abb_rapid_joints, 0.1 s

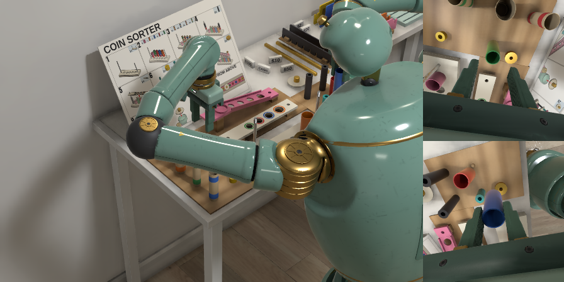R joints 123 58 -87 133 -113 120 126, 396 -223 135, 0 -1 -100, -100 0 0, 29. L joints 116 45 -86 113 141 -120 19, 490 189 124, 0 0 -100, 100 0 0, 44. Torso joints 178. Base. Camera -605 1068 1241, 59 -49 -64, -64 -77 0
T_ROB_R: MoveAbsJ [122.7,58.2,-86.8,133.4,-112.6,119.6,125.6], vmax, fine, tool0;
T_ROB_R: g_MoveTo 29.1;
T_ROB_L: MoveAbsJ [116.4,45.4,-86.4,112.8,141.5,-119.8,19.0], vmax, fine, tool0;
T_ROB_L: g_MoveTo 44.3;
Set_torso [178.3];
Set_base [0.0,0.0,0.0];

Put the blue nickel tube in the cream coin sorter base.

T_ROB_R: MoveAbsJ [121.7,50.4,-85.3,129.4,-112.4,118.9,130.0], vmax, fine, tool0;
T_ROB_R: g_MoveTo 26.8;
Set_base [0.0,0.1,0.0];
